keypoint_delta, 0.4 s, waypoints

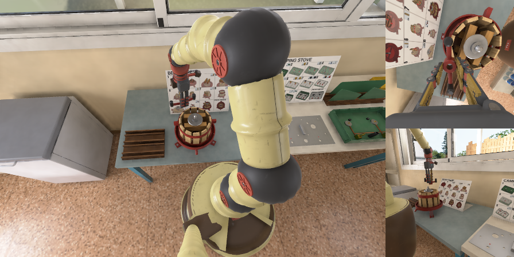R -52 672 528, -1 100 1, 38 1 -93, 36. Base. Camera 1706, 0 88 47, 100 0 0

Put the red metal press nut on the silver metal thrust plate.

R556492440511501464490500533 B500500500
